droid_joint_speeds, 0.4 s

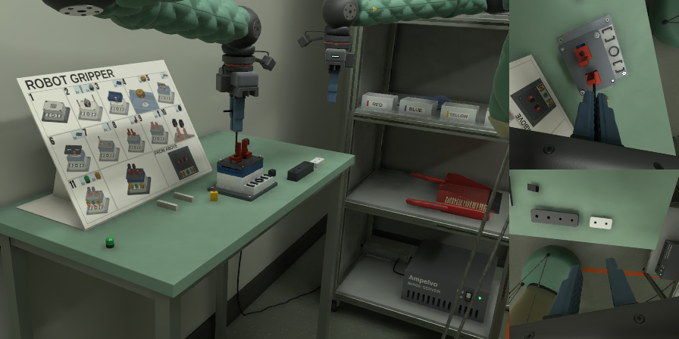R joints 83 37 -95 115 -100 83 36, 666 -54 991, 0 0 -100, 68 -73 0, 30. L joints 78 56 -94 118 77 -81 -38, 658 249 953, 0 0 -100, -98 20 0, 3. Torso joints 776. Base. Camera -243 906 1224, 74 -59 -32, -61 -79 4

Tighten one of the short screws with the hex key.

[0.00, 0.00, 0.00, 0.00, 0.00, 0.00, 0.00, 0.73, -0.06, 0.00, 0.08, 0.00, -0.01, -0.04, 2.02, 1.00, -0.001, 0.000, 0.000, 0.000]
